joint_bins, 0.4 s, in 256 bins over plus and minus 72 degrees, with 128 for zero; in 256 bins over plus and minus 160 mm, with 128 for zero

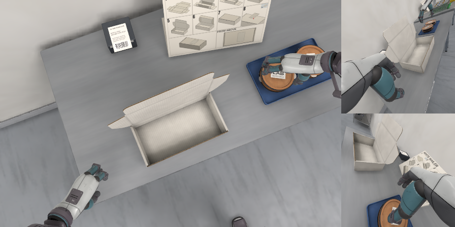R joints 98 64 -67 98 91 -58 -16, 769 -320 167, 3 1 -100, 69 72 3, 99, tips 21 -2 153, 30 117 155, 5 118 155. L joints 88 83 -60 108 104 -53 -19, 655 423 194, 0 -11 -99, -78 62 -7, 37, tips 21 -29 153, 30 -87 155, 6 -87 154. Torso joints 422. Base. Camera 640 174 1079, 17 -7 -98, -38 -92 0

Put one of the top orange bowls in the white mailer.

128 128 128 128 128 128 128 211 128 128 128 128 128 128 128 128 128 128 128 128 128 128 128 128 80 128 128 128 128 128 128 128 128 128 128 133 113 129
